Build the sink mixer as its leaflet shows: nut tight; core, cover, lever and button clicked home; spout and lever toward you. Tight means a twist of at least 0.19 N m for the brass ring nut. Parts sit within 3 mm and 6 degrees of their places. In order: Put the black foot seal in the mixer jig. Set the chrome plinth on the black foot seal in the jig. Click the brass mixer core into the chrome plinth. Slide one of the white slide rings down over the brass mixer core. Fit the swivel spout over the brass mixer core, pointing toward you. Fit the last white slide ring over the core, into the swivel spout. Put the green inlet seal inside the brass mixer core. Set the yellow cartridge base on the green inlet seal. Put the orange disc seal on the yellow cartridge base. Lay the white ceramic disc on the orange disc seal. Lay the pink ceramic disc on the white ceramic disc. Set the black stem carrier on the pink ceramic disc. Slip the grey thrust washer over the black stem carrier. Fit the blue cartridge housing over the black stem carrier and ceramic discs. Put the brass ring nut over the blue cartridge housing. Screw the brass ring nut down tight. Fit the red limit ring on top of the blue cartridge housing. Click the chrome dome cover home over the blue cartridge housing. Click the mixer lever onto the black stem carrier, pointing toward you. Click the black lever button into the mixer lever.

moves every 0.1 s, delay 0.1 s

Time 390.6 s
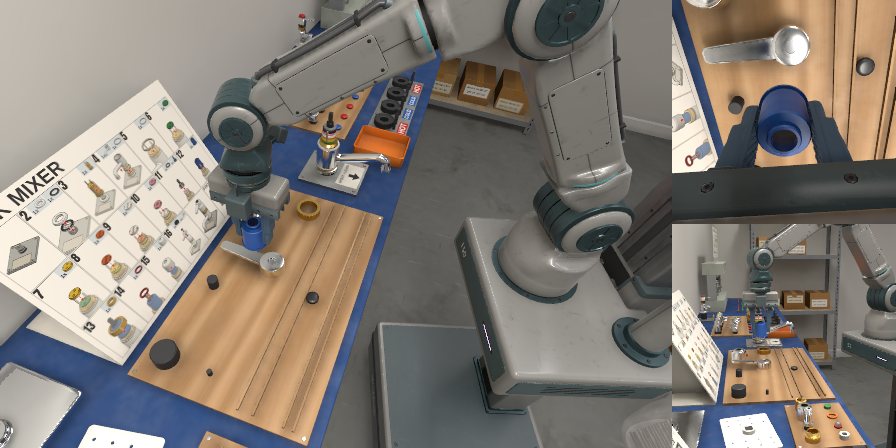C549 R480627353498600498595502469038e555527353

R518485551
R518486551
R517487551
R517487550
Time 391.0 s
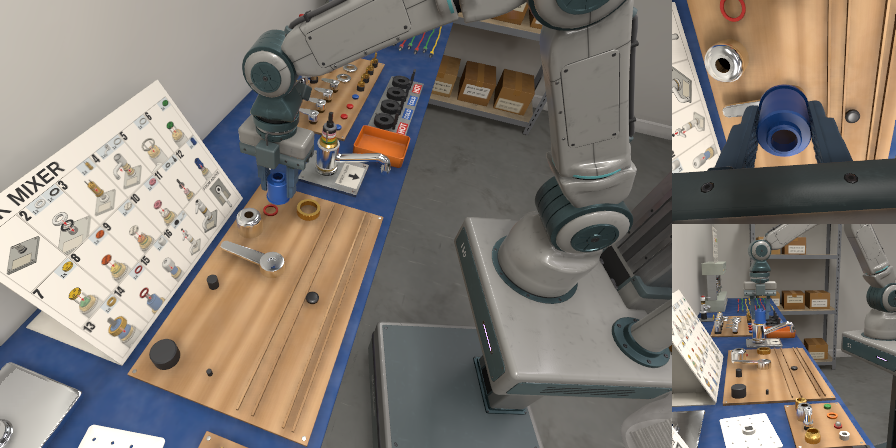C549 R488620375498600498595502469038e563522361

R517487550
R517488552
R516490552
R515491552
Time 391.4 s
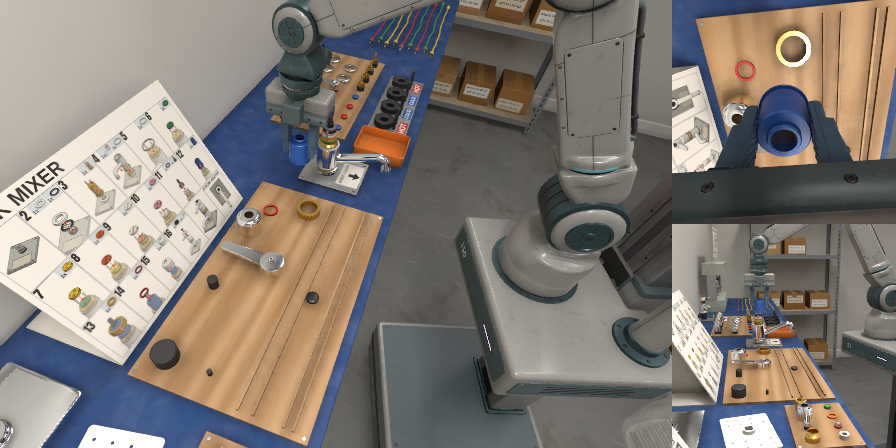C549 R496615397498600498595501469038e568520367

R516492551
R518493551
R518495552
R518499551
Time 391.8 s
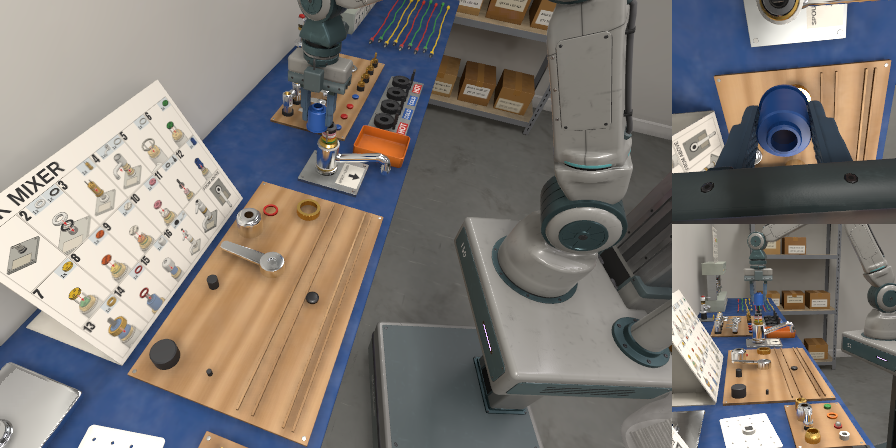C549 R505612422498600498595501469038e570521376

R515509544e498507521
R512519534
R506523519
R502521506
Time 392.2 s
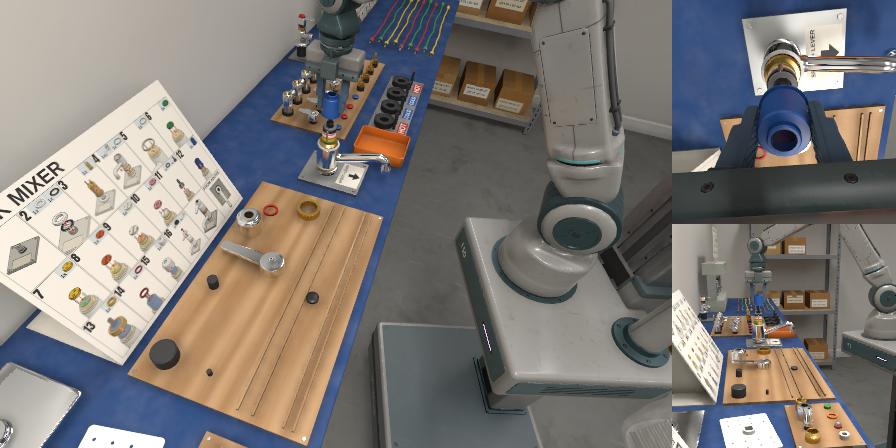C549 R510617436498600498595501469038e569523383

R500516499
R500510499
hold
R500501500
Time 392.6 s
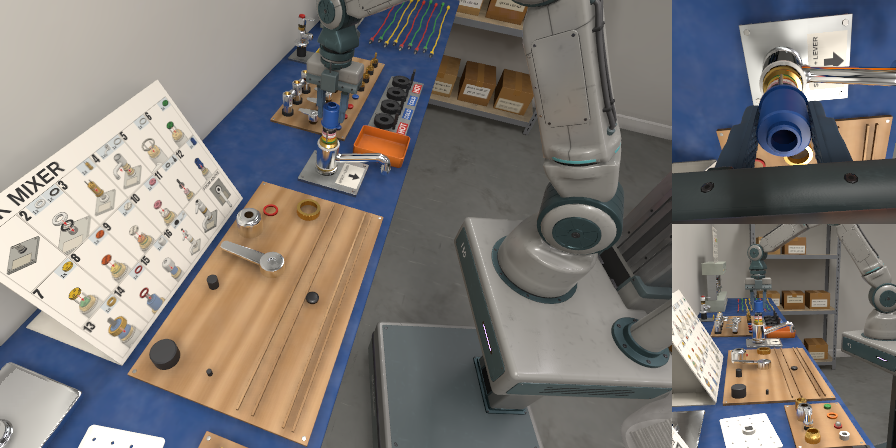C549 R510623437498600498595501469038e566525385

hold
hold
R499502501
R499505501500499500500
R500508501
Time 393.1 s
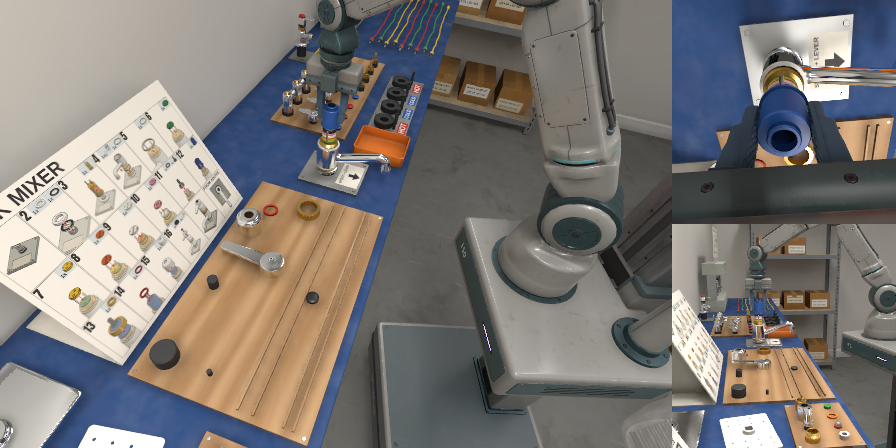C549 R510624437498600498595501469038e566525385

R500510500
R500514500
R500518500
R500517500
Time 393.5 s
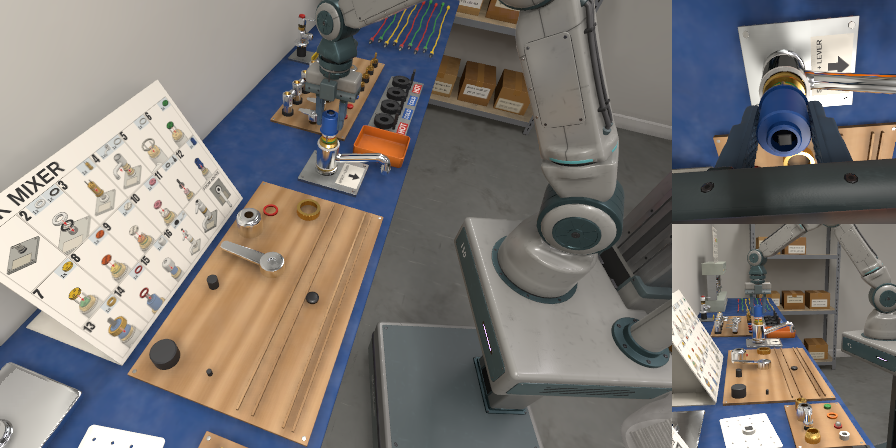C549 R510629437498600498595501470038e565526386

R500512500
R500507500
R500505500
R500503500
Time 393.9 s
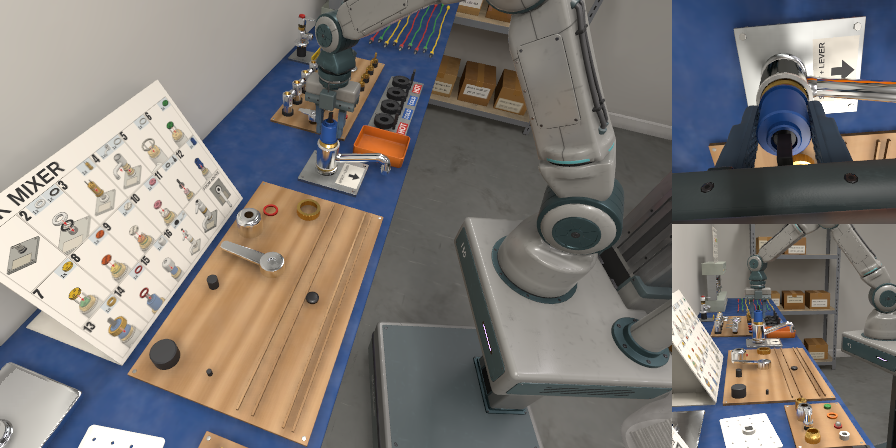C549 R510634437498600498595501470038e563528387

hold
hold
R500501500500500500514
R500501500500500500510
hold
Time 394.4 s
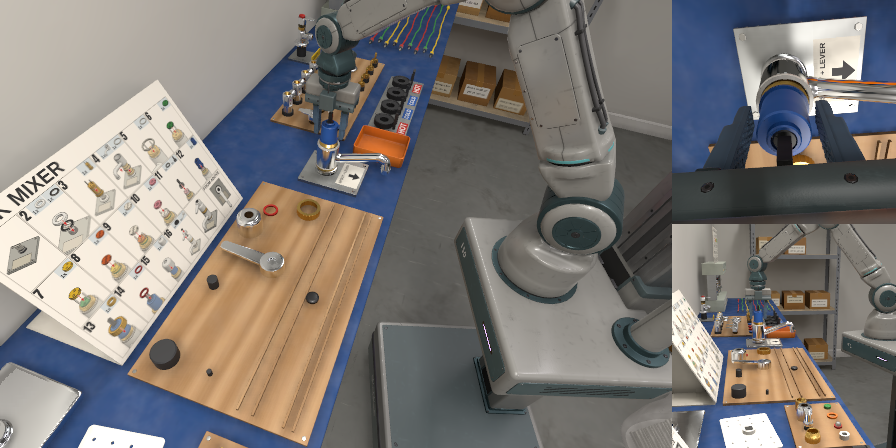C549 R510634437498600498595501470052e562528388

hold
R500495500
R500488500
R500479497500499500500
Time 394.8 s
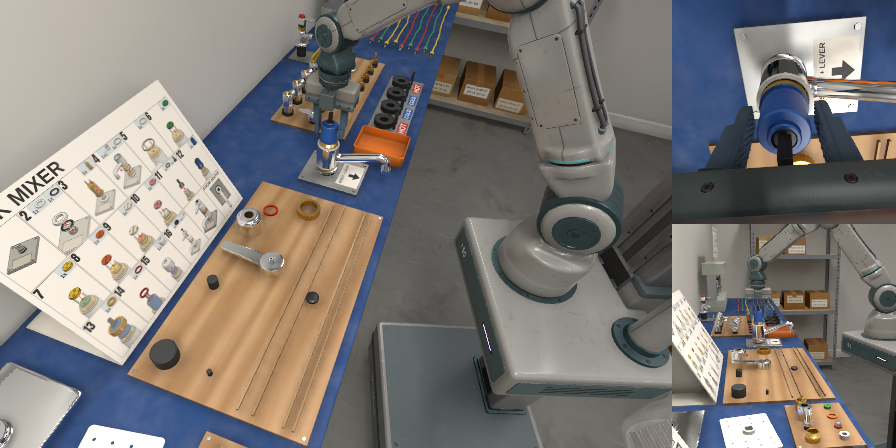C549 R510632437498600498595501470048e563528387

R499473493500496500500
R497478487500491500521
R495492481500486500500
R495504477500483500500
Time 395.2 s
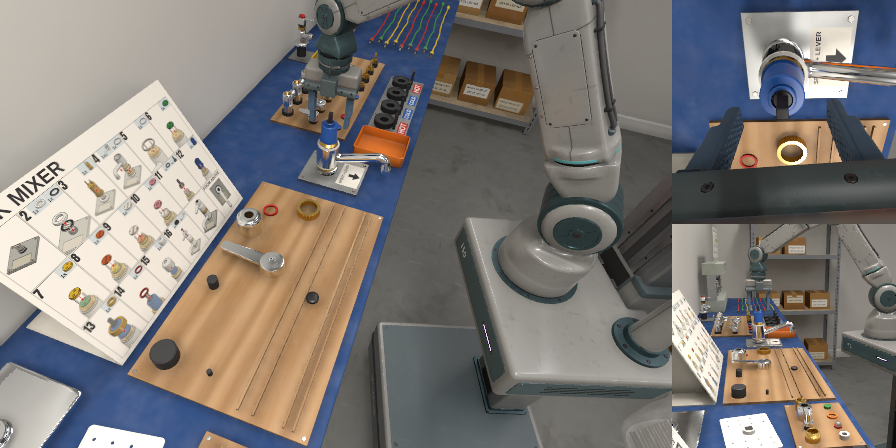C549 R509624433498600498598502479069e566525384

R495508476500482500500
R496509477500482500500
R495511477500482500500
R495513477500482500500
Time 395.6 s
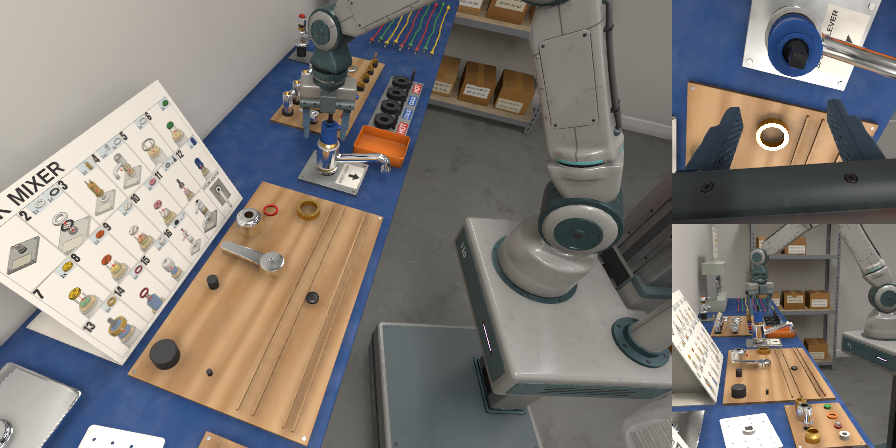C549 R507628424498600498600502506069e567523381

R495513478500482500500
R495513479500482500500
R495514478500482500500
R495515478500482500500
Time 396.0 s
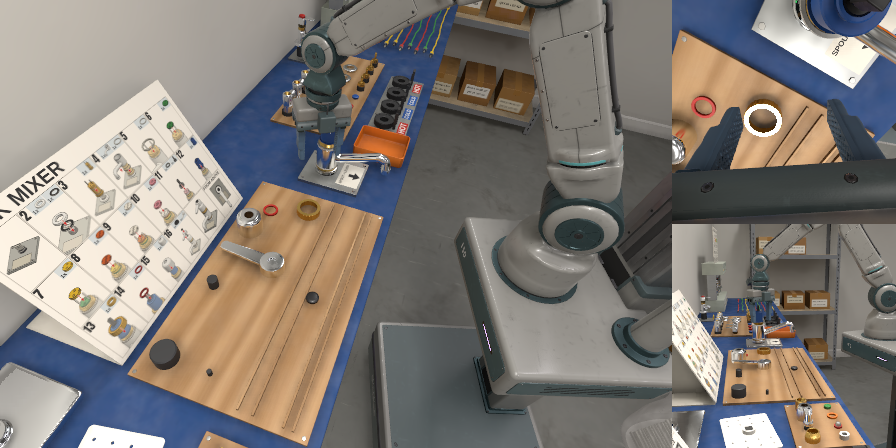C549 R505633415499600497595502532069e566524380

R496516479500483500500
R496518480500483500500
R496520480500482500500
R496522481500483500500
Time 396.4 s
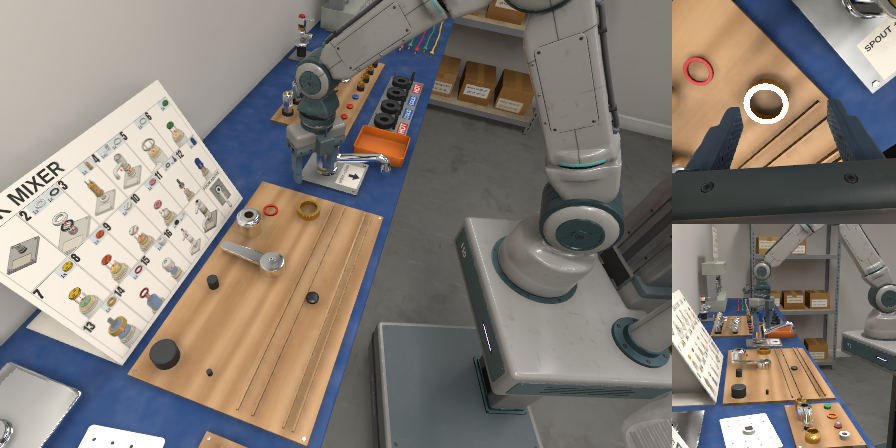C549 R502641407500600498583501556069e563525379

R496522484500484500500
R498521488499488500500
R499519493500493500500
R499514498500497500500
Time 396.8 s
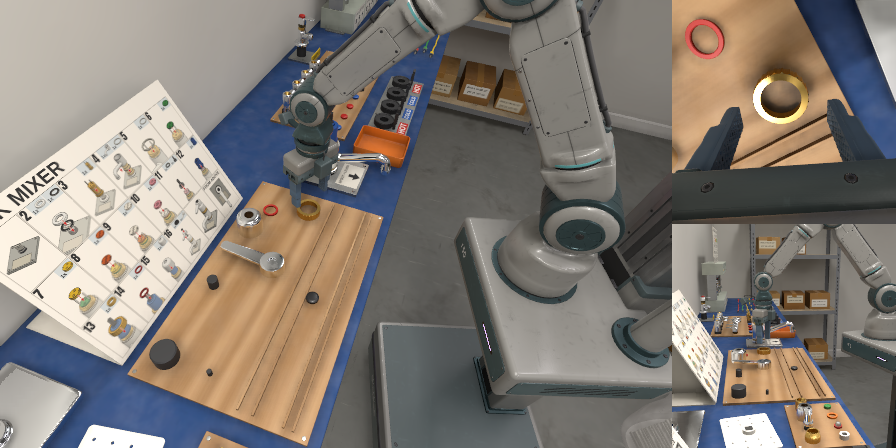C549 R501650401501600497569502572069e558528380

R499510499
R499506500
hold
hold
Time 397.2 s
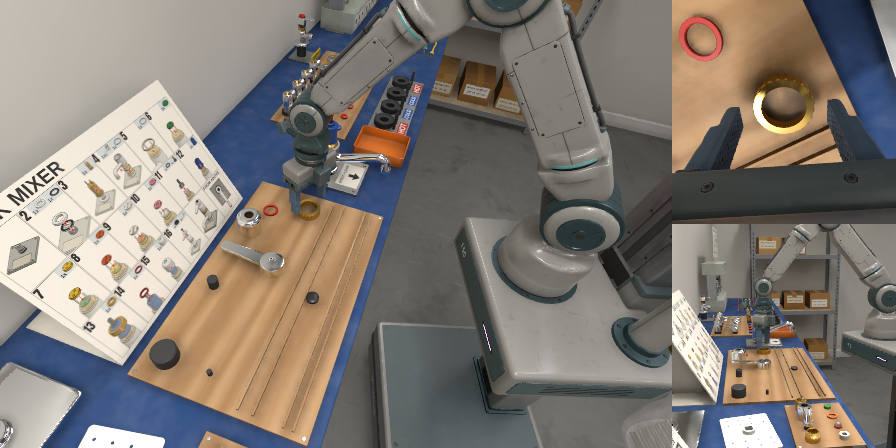C549 R500654401501600497568501573069e556531381

hold
R501506501
R501512500
R500513500
R499510500e496505505
